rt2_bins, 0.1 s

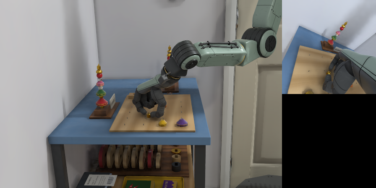R 540 335 772, 6 -3 -100, 90 -43 7, 9, tips 22 36 129, 24 77 130, 8 52 89, -13 49 79. Base. Camera 276 1308 1155, 27 -92 -29, -96 -27 -4

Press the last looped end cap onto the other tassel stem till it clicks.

0 128 128 126 128 128 128 236 128 128 128 128 128 128 128 128 128 128 128 128 128 128 128
